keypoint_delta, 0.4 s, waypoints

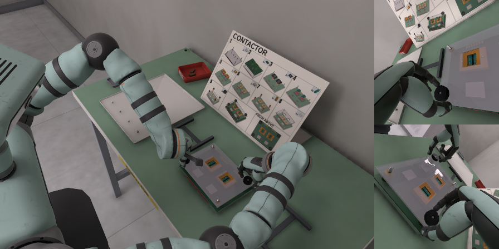R 182 729 500, 0 100 0, -66 0 75, 23, tips 12 15 105, 13 64 106, 6 37 62. L -5 729 580, 0 100 0, -25 0 -97, 22, tips 12 -16 104, 13 -63 105, 5 -37 62. Base. Camera 1647, 0 70 71, 100 0 0

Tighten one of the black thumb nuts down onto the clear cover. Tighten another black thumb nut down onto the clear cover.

R500500500496500504504500496t500506500i500494500m500500500 L500500501500501504498501495t500496500i500504500m500500500 B500500500
